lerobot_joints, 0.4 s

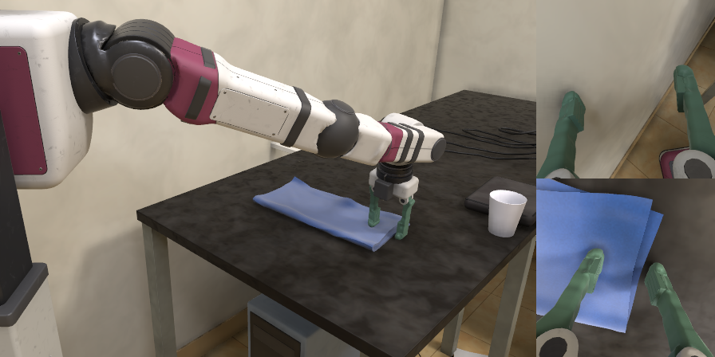R joints 10 66 32 -106 71 -7, 329 -632 719, 13 -2 -99, -70 -71 -8, 49. L joints -43 -5 101 -107 13 101, 288 212 661, 84 0 -54, 0 -100 0, 100. Torso joints 659. Camera -602 -367 1221, 92 -2 -39, -2 -100 0
{"right_j1.pos": 10.1, "right_j2.pos": 66.3, "right_j3.pos": 32.0, "right_j4.pos": -105.9, "right_j5.pos": 70.6, "right_j6.pos": -7.1, "right_grip.pos": 49, "left_j1.pos": -42.8, "left_j2.pos": -4.5, "left_j3.pos": 101.3, "left_j4.pos": -107.4, "left_j5.pos": 13.4, "left_j6.pos": 100.6, "left_grip.pos": 100, "t1.pos": 659.5}

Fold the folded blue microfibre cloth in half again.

{"right_j1.pos": 11.1, "right_j2.pos": 65.4, "right_j3.pos": 32.0, "right_j4.pos": -107.7, "right_j5.pos": 70.5, "right_j6.pos": -5.7, "right_grip.pos": 27, "left_j1.pos": -42.6, "left_j2.pos": -4.4, "left_j3.pos": 101.4, "left_j4.pos": -108.4, "left_j5.pos": 13.3, "left_j6.pos": 101.8, "left_grip.pos": 100, "t1.pos": 659.3}
